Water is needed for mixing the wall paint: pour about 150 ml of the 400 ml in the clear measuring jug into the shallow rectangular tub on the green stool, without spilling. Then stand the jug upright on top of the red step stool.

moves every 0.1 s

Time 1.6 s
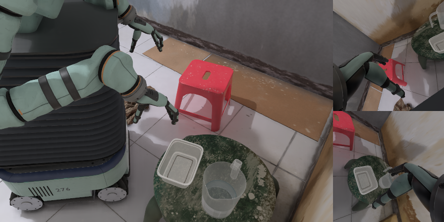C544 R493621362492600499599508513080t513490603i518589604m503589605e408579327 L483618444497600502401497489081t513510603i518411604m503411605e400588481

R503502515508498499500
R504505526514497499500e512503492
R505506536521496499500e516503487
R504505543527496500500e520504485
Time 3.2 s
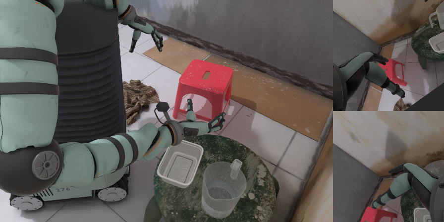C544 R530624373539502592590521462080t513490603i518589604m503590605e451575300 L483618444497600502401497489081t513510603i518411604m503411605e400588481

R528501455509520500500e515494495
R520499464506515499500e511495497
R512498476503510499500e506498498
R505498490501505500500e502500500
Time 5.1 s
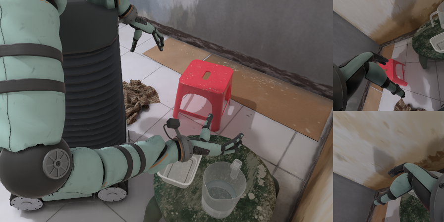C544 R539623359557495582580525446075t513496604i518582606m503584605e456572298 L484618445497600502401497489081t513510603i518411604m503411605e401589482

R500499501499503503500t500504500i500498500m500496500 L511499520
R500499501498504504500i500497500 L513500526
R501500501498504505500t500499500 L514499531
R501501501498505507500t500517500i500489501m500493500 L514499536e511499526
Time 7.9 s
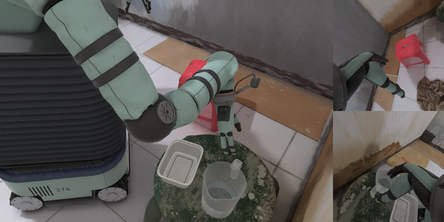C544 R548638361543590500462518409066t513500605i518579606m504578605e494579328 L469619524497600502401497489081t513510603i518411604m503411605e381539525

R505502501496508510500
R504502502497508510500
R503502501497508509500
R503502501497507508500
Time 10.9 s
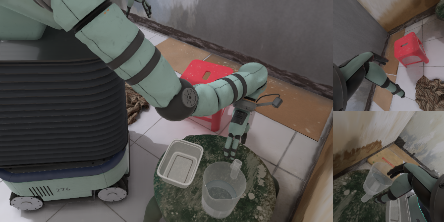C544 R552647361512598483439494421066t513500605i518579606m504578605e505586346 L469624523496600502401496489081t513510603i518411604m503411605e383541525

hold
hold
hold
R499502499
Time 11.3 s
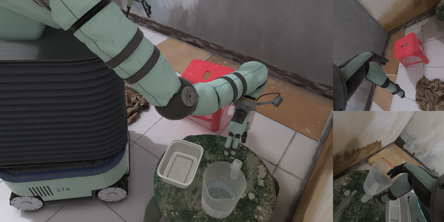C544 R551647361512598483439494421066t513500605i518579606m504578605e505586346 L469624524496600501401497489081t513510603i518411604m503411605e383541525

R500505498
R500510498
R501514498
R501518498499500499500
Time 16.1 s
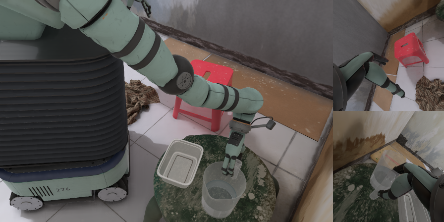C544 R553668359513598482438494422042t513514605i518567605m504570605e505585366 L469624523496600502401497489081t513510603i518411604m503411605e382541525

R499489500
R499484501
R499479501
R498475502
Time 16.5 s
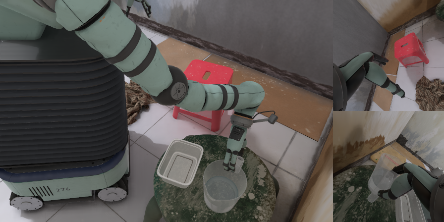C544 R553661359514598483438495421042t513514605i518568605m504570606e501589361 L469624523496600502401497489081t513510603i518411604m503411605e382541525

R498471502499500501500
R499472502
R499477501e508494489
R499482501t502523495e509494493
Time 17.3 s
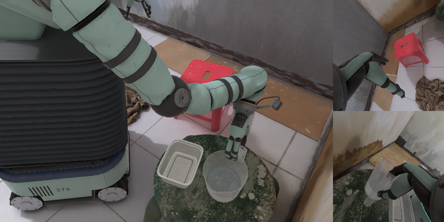C544 R553650361514598483438495421043t513512605i518567605m504569605e502588351 L469624523496600502401497489081t513510603i518411604m503411605e382541525

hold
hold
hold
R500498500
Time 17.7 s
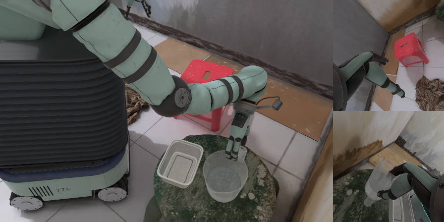C544 R553650361513598483438495421043t513512605i518567605m504569605e502588351 L469624523496600502401497489081t513510603i518411604m503411605e382541525

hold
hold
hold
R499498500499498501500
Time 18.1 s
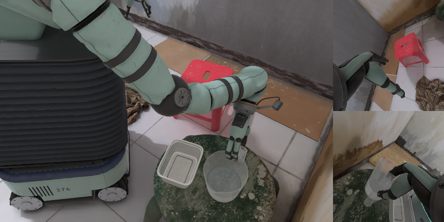C544 R553650361514598483439495421043t513512605i518568605m504569605e502588352 L469624523496600502401497489081t513510603i518411604m503411605e382541525

R498500501499496501500
R496500501498494500500
R495499501498491500500
R494500502498488501500
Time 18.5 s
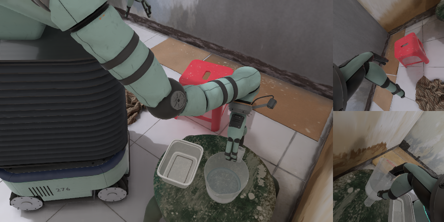C544 R552651361515597483446494416043t513513605i518568605m504569605e500590351 L469624523496600502401497489081t513510603i518411604m503411605e382541525

R493501502497486501500
R492502501497485500500
R490503500497484500500e488507490
R489504499497484500500e487507489
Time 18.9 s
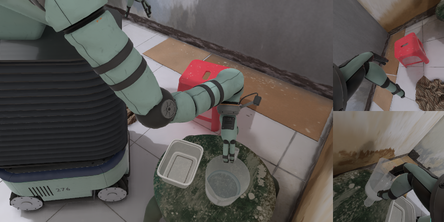C544 R548654362519597484470490405043t513512605i518568605m504569605e494593347 L469624523496600502401497489081t513510603i518411604m503411605e382541525

R490504498497484500500e485507490
R490504498497484500500e485506491
R490504497497486500500e486505491
R491504497497488500500e488504492
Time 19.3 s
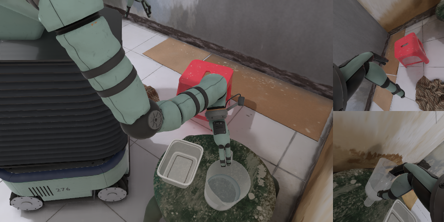C544 R544657360523596486492487401043t513512605i518568605m504569605e487596342 L469624523496600502401497489081t513510603i518411604m503411605e382541525

R492504497497489500500e491503493
R494502498498492500500e494501495
R496500499498496500500
R498502502496498500500
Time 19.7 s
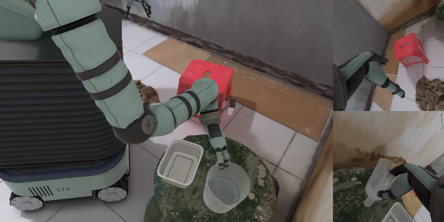C544 R542659360524596487502486401043t513512605i518568605m504569605e483597339 L469624523496600502401497489081t513510603i518411604m503411605e382541525

R499506505493499500500
R500507508492500500500
R500508509492500500500
R500507508493500500500
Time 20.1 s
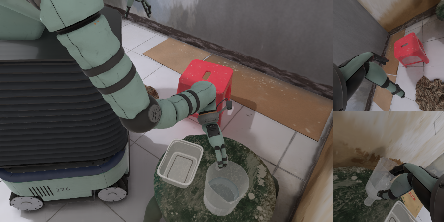C544 R542664363524594476503474403043t513513605i518567605m504569605e486597348 L469624523496600502401497489081t513510603i518411604m503411605e383541525

R500506506495500500500
R499503504497500500500
R499502503498500500500
hold
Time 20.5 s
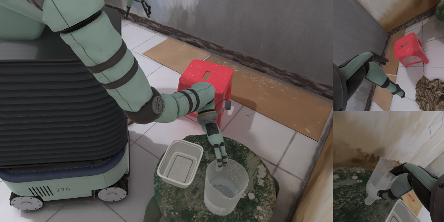C544 R542665365524593471502469405043t514513605i518568605m504569605e487597354 L469624523496600501401497489081t513510603i518411604m503411605e383541525

hold
hold
R499498500499500500500
hold
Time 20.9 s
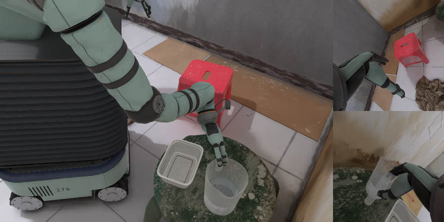C544 R542665365524592470503468405043t514513605i518568605m504569605e488597354 L469624523496600502401497489081t513510603i518411604m503411605e383541525

R500498499
hold
hold
hold
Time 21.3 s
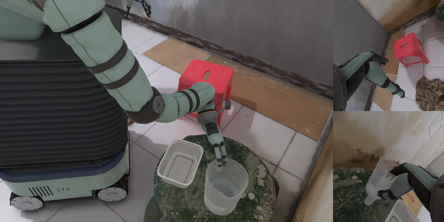C544 R542665365524592470503469405043t514513605i518568605m504569605e487597354 L469624523496600502401497489081t513510603i518411604m503411605e383541525

R499498500499500500500
hold
hold
hold
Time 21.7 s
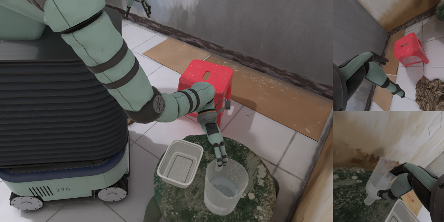C544 R542665365524592470503468405043t514513605i518568605m504569605e488597354 L469624523496600502401497489081t513510603i518411604m503411605e383541525

R500498499501500500500t501518496i499488498m500494499
Rt500508499i500495500m500497500
Rt500499500i500501500m500501500
Rt500499500
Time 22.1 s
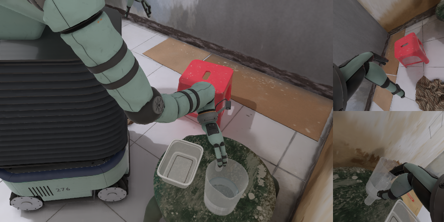C544 R542665365523593471502469405045t514512605i518569605m504570605e487597354 L469624523496600502401497489081t513510603i518411604m503411605e383541525

Rt500498500i500501500m500502500
Rt500498500i500502500m500502500
Rt500495500i500504500m500504500
Rt500493500i500506500m500506500
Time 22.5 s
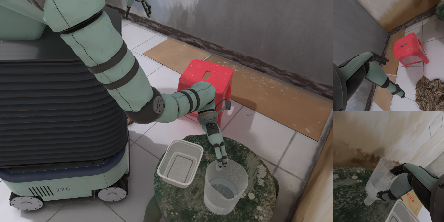C544 R542665365523593471503469405052t514509605i518573605m504574605e487597354 L469624523496600502401497489081t513510603i518411604m503411605e383541525

Rt499494500i500506500m500504500
Ri500502500m500501500
Ri500499500m500498500
R500500499501501501500
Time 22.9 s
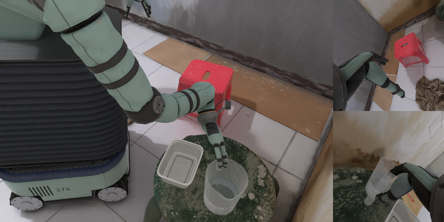C544 R542665365523593471502469405059t513504605i518576605m504575605e487597354 L469624523496600502401497489081t513510603i518411604m503411605e382541525

R500503498503502504500i500498500
R501504498504504507500
R503503498505505509500
R503503498505506510500
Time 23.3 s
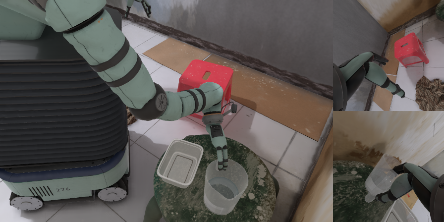C544 R543667364511596475499475403058t513504605i518575605m504575605e489596356 L469624523496600502401497489081t513510603i518411604m503411605e383541525

R503503497505506510500
R503502498504504508500
R502500499503503506500
R500499499
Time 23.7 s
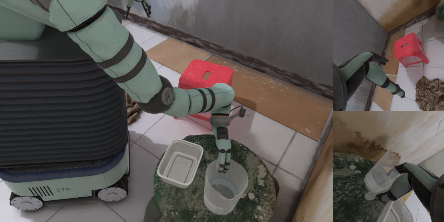C544 R544669364499598480496480402058t513504605i518575605m504575605e493594359 L469624523496600502401497489081t513510603i518411604m503411605e382541525

R500498499501501501500
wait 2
R499499500
hold
R500497500
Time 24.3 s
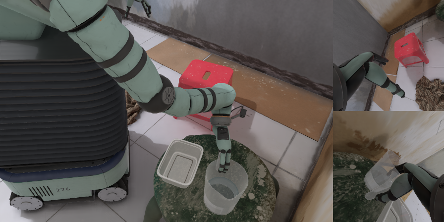C544 R544669364498598481495481402058t513504605i518575605m504575605e494594359 L469624523496600501401497489081t513510603i518411604m503411605e382541525

R501494500
R501493499
R500495499
hold
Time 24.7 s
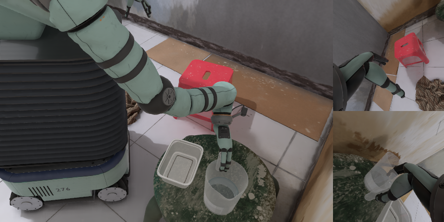C544 R544667364498598481495481402058t513504605i518575605m504575605e494594358 L469624523496600502401497489081t513510603i518411604m503411605e382541525

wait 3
R500497499
hold
hold
Rt500501500i500499500m500498500
Rt500504500i500495500m500495500
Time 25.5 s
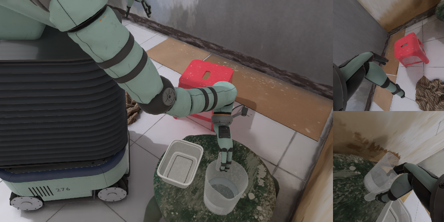C544 R544667364498598481495481402057t513504605i518574605m504574605e494594358 L469624523496600502401497489081t513510603i518411604m503411605e382541525

hold
Rt500504500i500495500m500495500
Rt500504500i500495500m500495500
Rt500504500i500495500m500495500
Rt500504500i500495500m500495500
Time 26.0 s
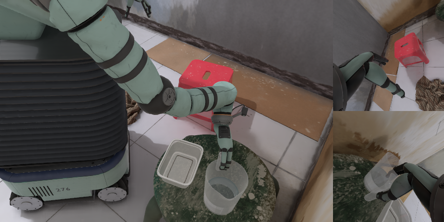C544 R544667364498598481495481402045t513509605i518567606m504567606e494594358 L469624523496600502401497489081t513510603i518411604m503411605e382541525

Rt500502500i500498500m500499500
Rt500513499i500493499m500496499
Rt501523496i500487498m500493498
Rt502527495i500484497m500491498
Rt502527494i500482496m500489497
hold
Ri499482496
Rt501527494
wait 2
R499497500
R499495500
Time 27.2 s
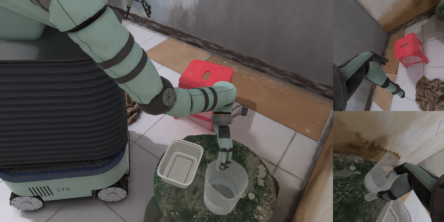C544 R544667364498598481495481402042t513511605i517566605m504566605e494594358 L469624523496600502401497489081t513510603i518411604m503411605e382541525

R500492500
R500490500
R499488500
R499486499
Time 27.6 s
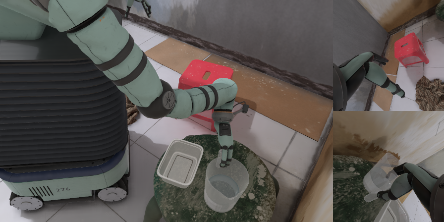C544 R544663364498598482495482402043t513511605i517566605m504566605e494594355 L469624523496600502401497489081t513510603i518411604m503411605e382541525

R500482500
R499477502
R499474502498500500500e513492489
R499475503e516489490
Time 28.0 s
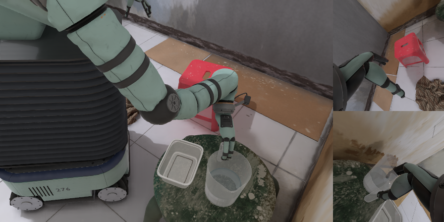C544 R544654365499598481495481402043t513511605i517566605m504566605e496592349 L469624523496600502401497489081t513510603i518411604m503411605e382541525

R499477504e517488492
R499481504e517488494
R500486504e518486497
R500490502e517486499
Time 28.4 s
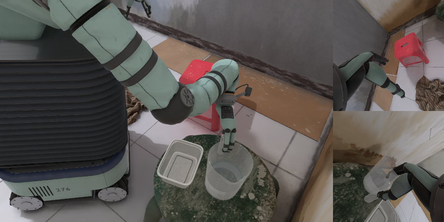C544 R544648367499598481496481402043t513511605i517566605m504566605e503587345 L469624523496600502401497489081t513510603i518411604m503411605e382541525

Re512491500
hold
hold
R500496500
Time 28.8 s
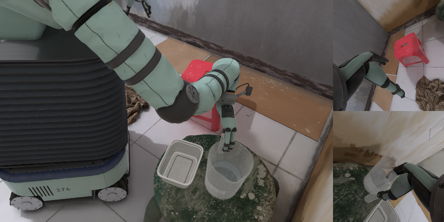C544 R544648367498598481495481402043t513511605i517566605m504566605e505585343 L469624523496600502401497489081t513510603i518411604m503411605e382541525

hold
R499496500500500500500
R499494499503500500500
R500490499506500500500
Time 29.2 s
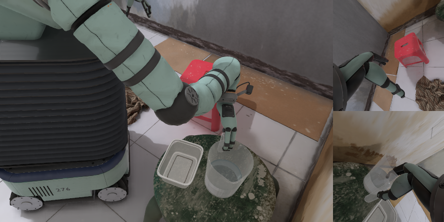C544 R544647367498599486495486401043t513511605i517566605m504566605e505585342 L469624523496600502401497489081t513510603i518411604m503411605e382541525

R499487501508500499500
R497486506509500499500
R495484511509501500500
R494484515509501500500
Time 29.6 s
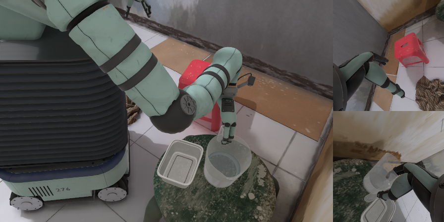C544 R543641371500600501495501400043t512511605i517566605m504566605e503585337 L469624523496600502401497489081t513510603i518411604m503411605e382541525

R493484517510501499500
R491484520511501499500
R489485522511501499500
R487487524512501499500
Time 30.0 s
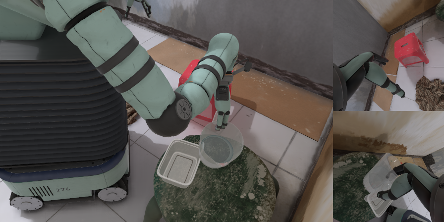C544 R539636381502598519493519402043t512511605i517566605m504566605e501586336 L469624523496600502401497489081t513510603i518411604m503411605e382541525

R486489525512501499500
R483491526511501499500
R481493526510501499500
R481495525510501499500
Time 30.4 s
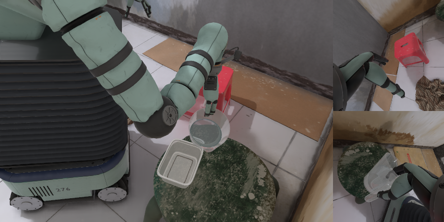C544 R532633394504593536492536407042t513511605i517566605m504567605e495591339 L469624523496600502401497489081t513510603i518411604m503411605e382541525

R480498524510501499500
R480499523509501499500
R480500521508501499500
R481500518507501499500
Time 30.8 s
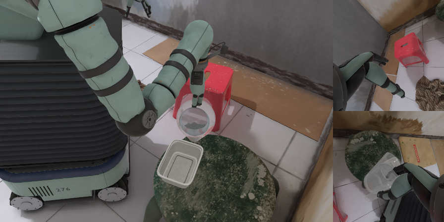C544 R524634405507587548492549413042t513511605i517566605m504567605e484598345 L469624523496600501401497489081t513510603i518411604m503411605e382541525

R483501515506501499500
R486501512504500499500
R490500508503500500500
R493499505502500500500
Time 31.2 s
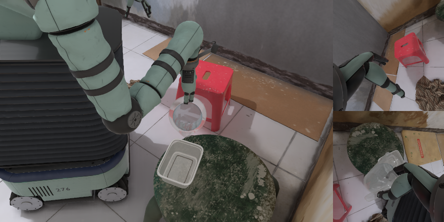C544 R519635410507584553492554416042t513511605i517566605m504567605e475601350 L469624523496600502401497489081t513510603i518411604m503411605e383541525

hold
hold
hold
hold
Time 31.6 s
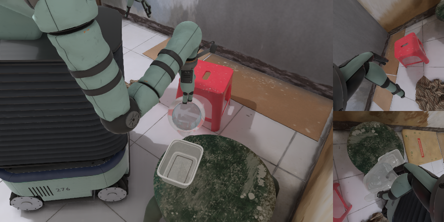C544 R518635410508584554492555417042t513511605i517566605m504567605e474602351 L469624523496600502401497489081t513510603i518411604m503411605e383541525

hold
hold
hold
hold
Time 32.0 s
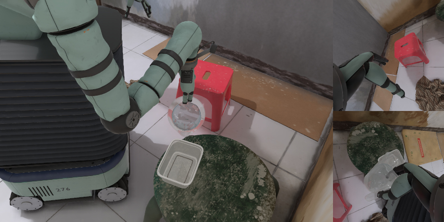C544 R518635410508584554492555417042t513511605i517566605m504567605e474602351 L469624523496600502401497489081t513510603i518411604m503411605e383541525

hold
hold
hold
hold
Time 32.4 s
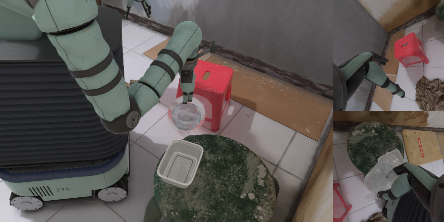C544 R518635410507584554492555417042t513511605i517566605m504567605e474602351 L469624523496600502401497489081t513510603i518411604m503411605e383541525

hold
hold
hold
hold
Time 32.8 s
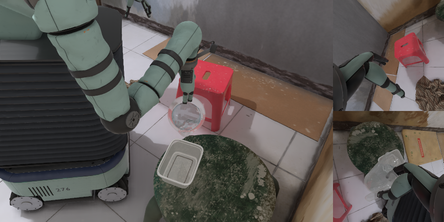C544 R518635410507584554492555417042t513511605i517566605m504567605e474602351 L469624523496600502401497489081t513510603i518411604m503411605e383541525

hold
hold
hold
hold
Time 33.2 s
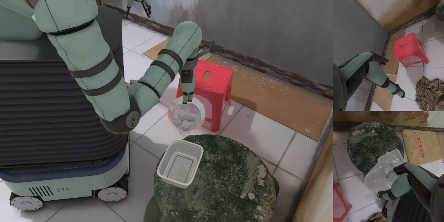C544 R518635410507584554492555417042t513511605i517566605m504567605e474602351 L469624523496600502401497489081t513510603i518411604m503411605e383541525

hold
hold
hold
hold
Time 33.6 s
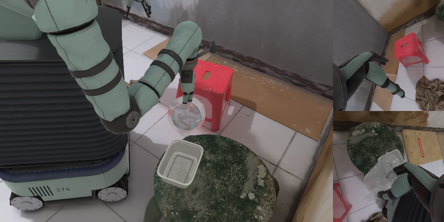C544 R518635410508584554492555417042t513511605i517566605m504567605e474602351 L469624523496600502401497489081t513510603i518411604m503411605e383541525

hold
hold
hold
hold
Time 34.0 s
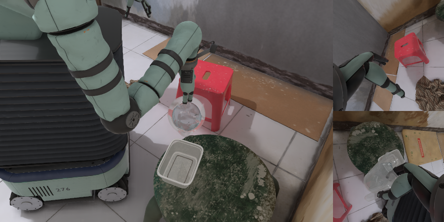C544 R518635410508584554492555417042t513511605i517566605m504567605e474602351 L469624523496600502401497489081t513510603i518411604m503411605e383541525

hold
hold
hold
hold
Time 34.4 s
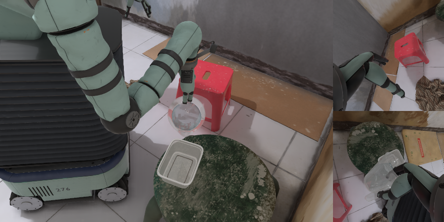C544 R518635410508584554492555417042t513511605i517566605m504567605e474602351 L469624523496600502401497489081t513510603i518411604m503411605e383541525

hold
hold
hold
hold
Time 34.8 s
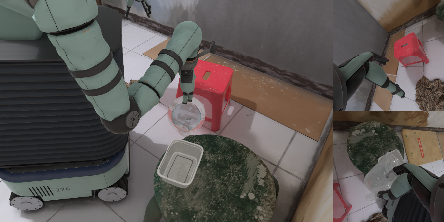C544 R518635410508584554492555417042t513511605i517566605m504567605e474602351 L469624523496600502401497489081t513510603i518411604m503411605e383541525

hold
hold
hold
hold
